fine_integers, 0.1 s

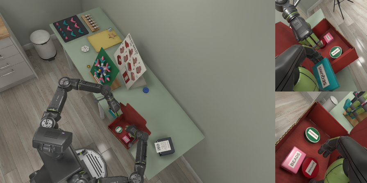R 513 -65 899, 8 1 -100, -15 99 0, 60, tips 15 9 124, 24 85 125, 7 85 125, -10 40 66, -22 39 59. L 479 135 982, 0 0 -100, -11 99 0, 70, tips 15 -5 124, 24 -89 125, 6 -90 125, -10 -43 56, -22 -42 51. Base. Camera 181 -369 2444, 34 33 -88, 81 -57 10
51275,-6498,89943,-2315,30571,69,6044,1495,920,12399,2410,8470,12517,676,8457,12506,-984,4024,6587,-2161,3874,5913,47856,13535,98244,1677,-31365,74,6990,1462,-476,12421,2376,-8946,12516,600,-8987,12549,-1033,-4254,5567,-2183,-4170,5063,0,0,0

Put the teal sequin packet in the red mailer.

51143,-6707,91987,-2311,30673,37,6086,1502,929,12402,2406,8462,12515,668,8510,12513,-986,4015,6587,-2133,3882,5866,48015,12747,98184,1682,-31481,25,5536,1582,-1880,12373,2295,-8230,12539,544,-8278,12492,-1056,-4278,5551,-2110,-4083,5109,-2,6,-3
